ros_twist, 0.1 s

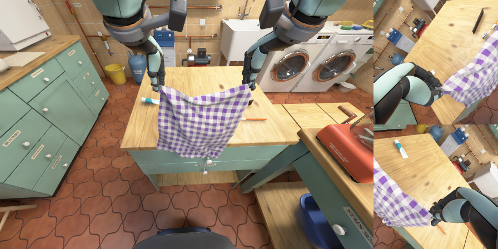R 476 -170 1077, -22 -2 -98, 97 7 -22, 0, tips 11 47 102, 19 42 105, 3 36 104. L 477 49 1074, -21 3 -98, -97 12 21, 0, tips 12 -40 101, 19 -49 105, 4 -50 104. Base. Head -3 34. Camera 220 -5 1244, 64 -4 -76, -5 -100 1

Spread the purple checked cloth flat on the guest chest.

right_twist: {linear: {x: 0.102, y: -0.008, z: -0.056}, angular: {x: -0.02, y: -0.11, z: -0.07}}
right_gripper: {position: 0.000}
right_thumb: {thumb_x: 0.000, thumb_y: 0.000, thumb_z: 0.000}
right_index: {index_x: 0.000, index_y: 0.000, index_z: 0.000}
right_middle: {middle_x: 0.000, middle_y: 0.000, middle_z: 0.000}
left_twist: {linear: {x: 0.101, y: -0.001, z: -0.044}, angular: {x: 0.04, y: -0.11, z: -0.03}}
left_gripper: {position: 0.000}
left_thumb: {thumb_x: 0.000, thumb_y: 0.000, thumb_z: 0.000}
left_index: {index_x: 0.000, index_y: 0.000, index_z: 0.000}
left_middle: {middle_x: 0.000, middle_y: 0.000, middle_z: 0.000}
cmd_vel: {linear: {x: 0.000, y: 0.000}, angular: {z: 0.00}}
head: {pan: 0.00, tilt: 0.00}
